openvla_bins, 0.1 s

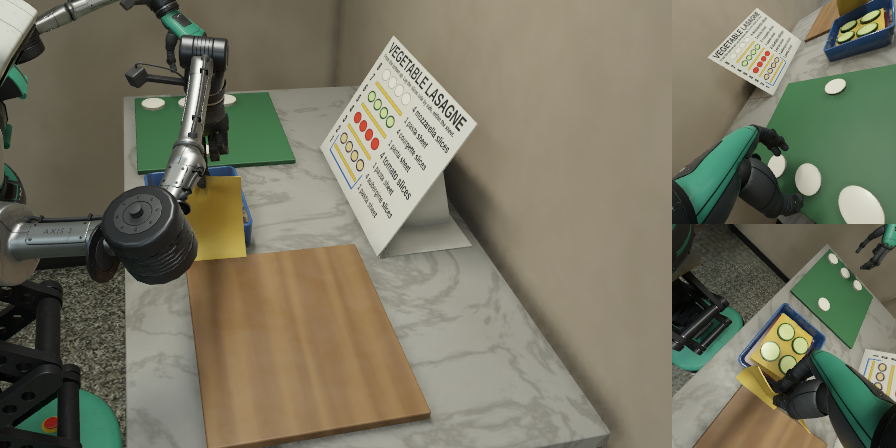R -226 -75 1148, 8 98 16, -30 -13 95, 0, tips 16 39 125, 24 49 125, 6 46 125, -10 43 56, -22 42 51. L -360 -370 1654, -6 82 57, -89 -30 34, 63, tips 15 -8 124, 24 -86 126, 6 -85 125, -10 -40 66, -22 -39 59. Base. Camera 771, 6 -82 -57

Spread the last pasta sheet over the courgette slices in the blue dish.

126 128 135 126 128 127 0 128 128 128 128 128 128 128 128 128 128 128 128 128 128 128 128 128 128 128 128 128 168 128 128 128 128 128 128 128 128 128 128 128 128 128 128 128 128 128 128
